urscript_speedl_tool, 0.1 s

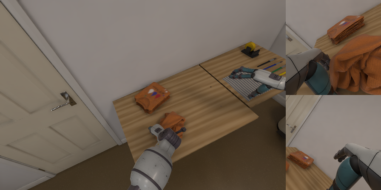R 419 631 514, -39 82 42, -56 -57 60, 119, tips 21 -14 152, 30 130 154, 6 130 154. L -37 905 377, 0 100 0, 62 0 -79, 91, tips 22 -1 154, 30 -112 155, 6 -113 154. Base. Camera 1734, -13 77 63, 99 16 0

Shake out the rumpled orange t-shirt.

speedl(in_tool([0.000, 0.000, 0.000, 0.00, 0.00, 0.00]), a=5) # right
rq_move(0) # right
set_thumb([0.000, 0.000, 0.000]) # right
set_index([0.000, 0.000, 0.000]) # right
set_middle([0.000, 0.000, 0.000]) # right
speedl(in_tool([0.000, 0.000, 0.000, 0.00, 0.00, 0.00]), a=5) # left
rq_move(74) # left
set_thumb([0.000, -0.010, 0.000]) # left
set_index([0.000, 0.018, 0.000]) # left
set_middle([0.000, 0.018, 0.000]) # left
set_base([0.000, 0.000, 0.00])
